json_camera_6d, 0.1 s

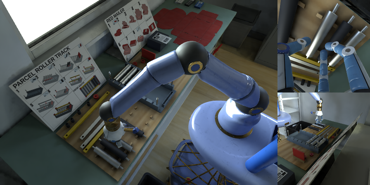R -101 219 875, 1 60 80, -57 66 -49, 27, tips 0 -40 146, 11 6 147, -11 6 147. Base. Camera 900, 0 -61 -79
{"arm": {"position": [-0.101, 0.219, 0.875], "rotation": [0.824, 0.449, -0.345, -0.566, 0.661, -0.492], "gripper": 0.027, "thumb": [0.000, -0.040, 0.146], "index": [0.011, 0.006, 0.147], "middle": [-0.011, 0.006, 0.147]}, "base": [0.000, 0.000, 0.000]}

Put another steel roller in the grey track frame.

{"arm": {"position": [-0.101, 0.218, 0.875], "rotation": [0.825, 0.448, -0.344, -0.565, 0.662, -0.493], "gripper": 0.029, "thumb": [0.000, -0.043, 0.147], "index": [0.010, 0.006, 0.147], "middle": [-0.010, 0.006, 0.147]}, "base": [0.000, 0.000, 0.000]}
